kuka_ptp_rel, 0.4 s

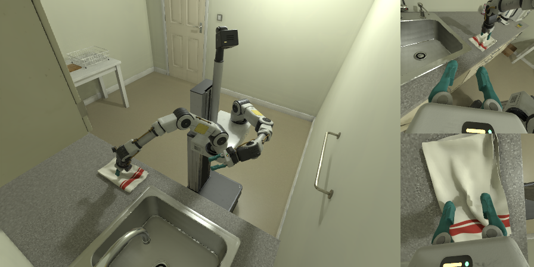R joints 125 43 4 74 151 -54 71, -291 -603 959, -40 2 -91, -3 100 3, 48. L joints -32 84 103 59 143 -59 -56, 155 -417 1113, -72 -60 -35, -65 76 4, 36. Torso joints 621. Camera 415 -995 1837, -38 66 -65, 85 52 3

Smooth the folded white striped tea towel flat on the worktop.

R: PTP_REL {A1 -0.15, A2 2.06, A3 -0.69, A4 1.44, A5 -0.86, A6 3.33, A7 1.59}
L: PTP_REL {A1 0.03, A2 0.00, A3 0.00, A4 0.07, A5 -0.01, A6 0.03, A7 0.02}
